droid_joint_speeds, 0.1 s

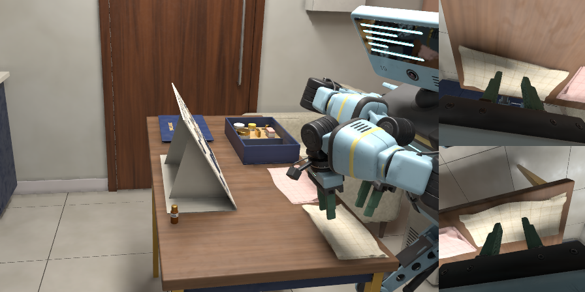R joints 137 -11 -89 98 -87 91 -71, 363 138 67, 21 -1 -98, 1 100 -1, 37. L joints 135 33 -94 102 -68 95 68, 465 138 66, -21 0 -98, -1 -100 0, 37. Torso joints 326. Base. Camera 931 1035 589, -19 -92 -35, -98 18 4

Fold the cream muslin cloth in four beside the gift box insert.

[-0.08, 0.02, -0.10, 0.02, -0.08, -0.07, 0.00, 0.66, -0.08, -0.02, -0.03, 0.02, -0.07, -0.07, 0.02, 0.67, 0.000, 0.000, 0.000, 0.00]
